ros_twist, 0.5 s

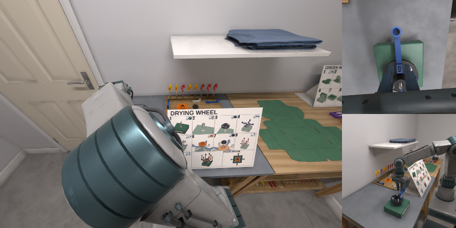R 380 316 151, 0 0 -100, -100 -1 0, 19. Base. Camera 5 145 616, 72 -4 -69, -5 -100 0

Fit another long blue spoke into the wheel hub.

twist: {linear: {x: 0.053, y: -0.023, z: 0.004}, angular: {x: 0.01, y: 0.00, z: 0.79}}
gripper: {position: 0.019}
cmd_vel: {linear: {x: 0.000, y: 0.000}, angular: {z: 0.000}}
